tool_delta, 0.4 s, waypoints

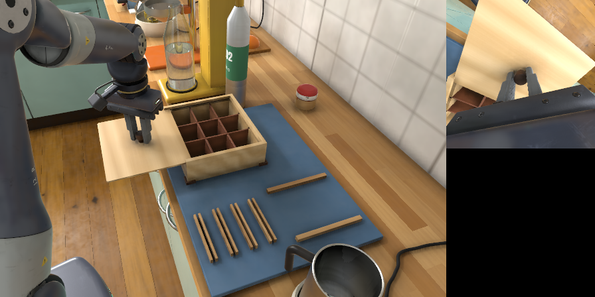R -182 500 608, 0 100 -1, -94 0 34, 23. Camera 1499, 1 66 75, 100 -1 0

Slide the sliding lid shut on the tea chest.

R430416500500500500478
